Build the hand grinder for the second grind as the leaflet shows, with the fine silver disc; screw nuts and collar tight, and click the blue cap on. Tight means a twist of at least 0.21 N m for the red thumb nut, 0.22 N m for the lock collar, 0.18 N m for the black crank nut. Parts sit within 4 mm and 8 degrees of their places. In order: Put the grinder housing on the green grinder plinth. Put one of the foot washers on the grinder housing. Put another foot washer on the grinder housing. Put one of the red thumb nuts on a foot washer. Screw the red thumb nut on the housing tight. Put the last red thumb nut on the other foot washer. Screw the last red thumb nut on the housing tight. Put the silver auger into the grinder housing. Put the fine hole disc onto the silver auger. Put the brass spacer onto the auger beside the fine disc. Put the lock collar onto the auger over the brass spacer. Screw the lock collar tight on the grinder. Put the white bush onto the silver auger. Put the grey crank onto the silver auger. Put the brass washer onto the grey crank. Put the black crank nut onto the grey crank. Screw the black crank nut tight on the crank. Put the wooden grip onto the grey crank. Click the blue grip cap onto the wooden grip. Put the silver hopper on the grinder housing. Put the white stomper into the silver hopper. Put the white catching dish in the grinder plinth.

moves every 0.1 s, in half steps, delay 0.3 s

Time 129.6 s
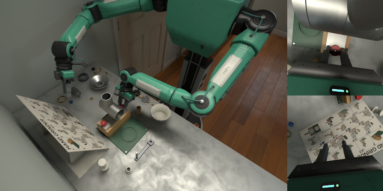C551 R409659374492589455564470430041e429610492 L473695382478594474435505576030e565635348

L504498502473602469500
L504498502473602471500
L502498502475602471500
L502498502475604471500
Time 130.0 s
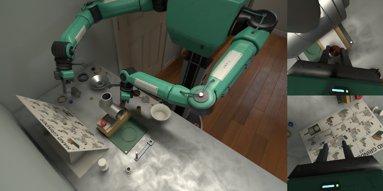C551 R409659374492589455564470430041e429609492 L473695382479594474509528595031e560623345

L502500502477602472500
L502500500477602470500
L502500500477602470500
L502500498477602470500
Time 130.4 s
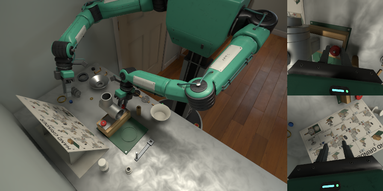C551 R409659375492589455564470430041e429609492 L473695382478594473576534555031e556612344

L502500498477602470500
L502498498475604471500
L500498496475602471500
L500498498477602472500
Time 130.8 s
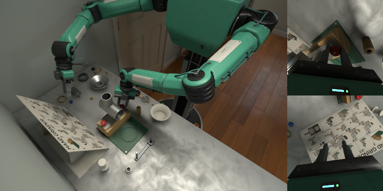C551 R409659375492589455564470430041e429610492 L473695382479594474597516481031e552603345

L500496498477602472500
L498494498475602471500
L500496500473604471500e489490511
L502498500473606469500
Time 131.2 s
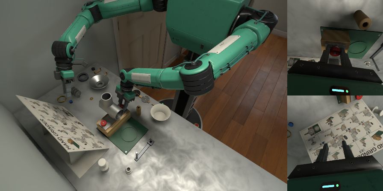C551 R409659374492589455564470430041e429610492 L474695382478594474558491419031e549595347

L504500500475596471500
L502500500484562482500
L504500500495524493490
L506500501498506498490
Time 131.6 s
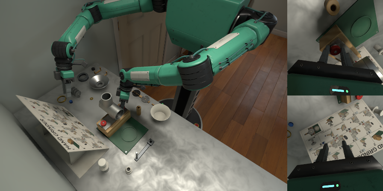C551 R409659374492589455564470430041e429610492 L473695382479594473485470406032e546591350

L504500500500502500490
hold
hold
hold
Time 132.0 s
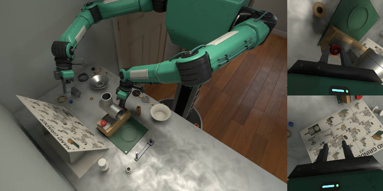C551 R409659374492589455564470430041e429610492 L473695382479594473475468409031e546590350

L504500500500500500514
L506500501500500500510
L504500500
hold
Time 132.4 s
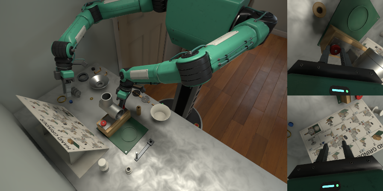C551 R409659375492589455564470430041e429610492 L473695382478594473475468409039e546590350

hold
hold
L502498498500500500460
hold
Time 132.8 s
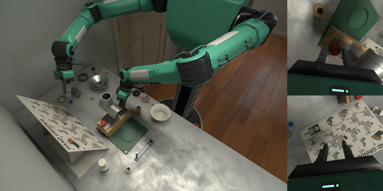C551 R409659375492589455564470430041e429610492 L473695382479594473474468409041e546590350

hold
hold
L504500500496510498500
L504500500493528491500
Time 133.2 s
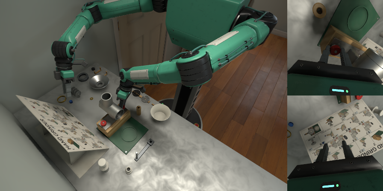C551 R409659375492589455564470430041e429610492 L473695382479594473474468409031e546590350

L504500500493532491500
L504500500495520493500
hold
hold
